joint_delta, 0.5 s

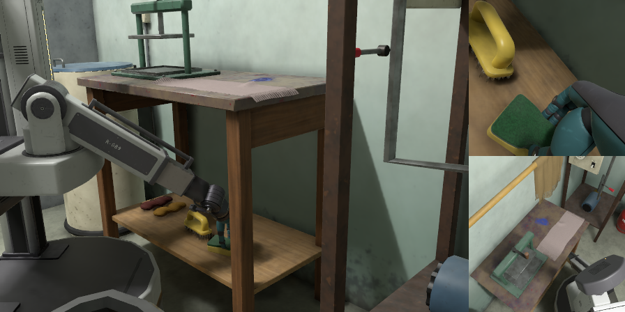R joints -17 53 75 49 -36 -84, 510 237 257, 1 0 -100, 43 90 0, 38, tips 15 16 122, 21 70 123, 4 68 123, -13 63 120, -28 63 108. Torso joints 290. Camera 605 -1204 978, -4 96 -28, 100 4 -3

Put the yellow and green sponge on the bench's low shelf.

R501490507510506487486t501506499i500498500m500497499r500499499l500501500
